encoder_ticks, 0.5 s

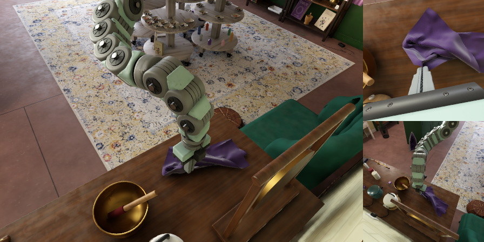R joints -24 4 29 22 59 -33 16, 567 -31 112, 0 1 -100, -9 100 1, 2. Torso joints 565. Base. Camera 854 -315 775, -52 43 -74, 59 80 5
1777,2095,2383,2293,2716,1667,2226,2,565,0,0,2048

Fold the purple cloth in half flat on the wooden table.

1800,2099,2389,2291,2724,1665,2231,0,565,0,0,2048
